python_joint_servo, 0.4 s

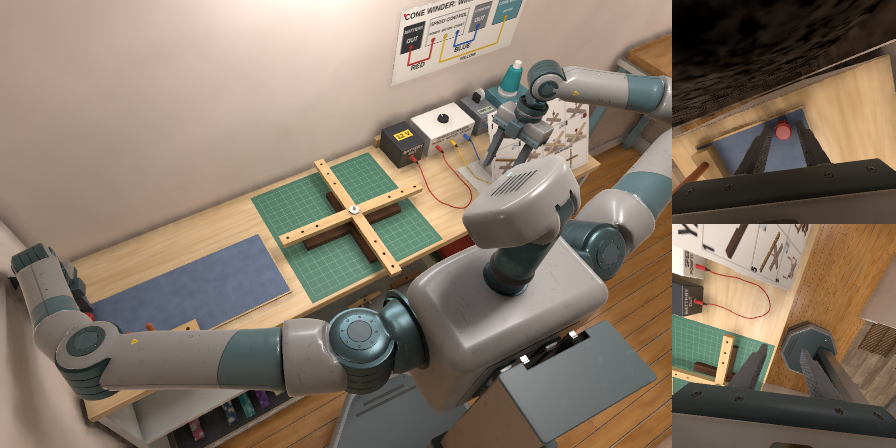R joints 136 73 -122 131 -67 85 -51, 407 -349 250, -3 14 -99, -97 -25 0, 60. L joints 81 70 -97 56 96 -75 68, 558 742 22, 0 0 -100, 99 -14 0, 46. Torso joints 730. Base. Camera -155 410 1101, 54 -27 -80, -42 -90 3
right.servo_j([2.366, 1.270, -2.135, 2.279, -1.169, 1.492, -0.885])
right.gripper.move(0.060)
left.servo_j([1.418, 1.219, -1.697, 0.985, 1.679, -1.313, 1.182])
left.gripper.move(0.046)
torso.move(0.730)
base.move(0.000, 0.000, 0.000)

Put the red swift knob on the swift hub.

left.servo_j([1.415, 1.215, -1.696, 0.977, 1.682, -1.315, 1.177])
left.gripper.move(0.043)
